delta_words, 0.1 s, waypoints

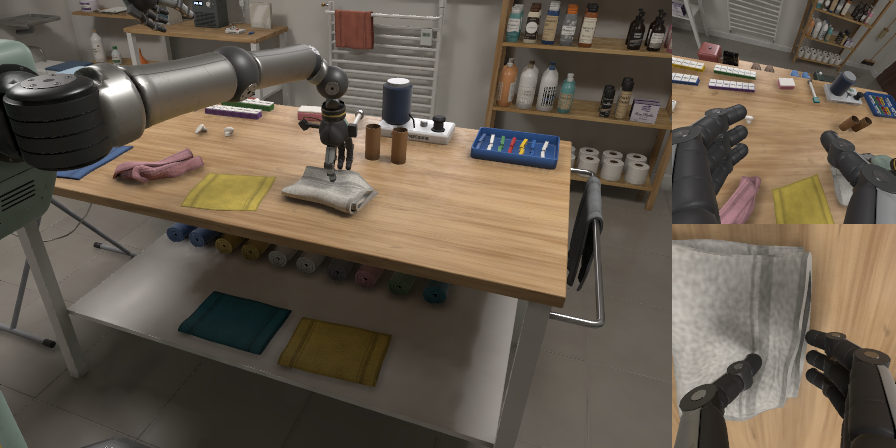R -2 573 1239, 4 100 9, 30 -10 95, 45, tips 0 -32 145, 23 30 147, 0 31 147, -23 30 147. L -406 221 1388, 49 55 68, 87 -20 -46, 76, tips 0 48 145, 23 -46 147, 0 -46 147, -23 -46 147. Camera 1466, 0 51 86, 100 1 0

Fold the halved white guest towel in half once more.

R right 4 up 21 away 12 tipaway 0 close 1t500500500i500500500m500501500r500500500 L right 0 tipaway 0 close 1t500500500i500500500m500500500r500500500
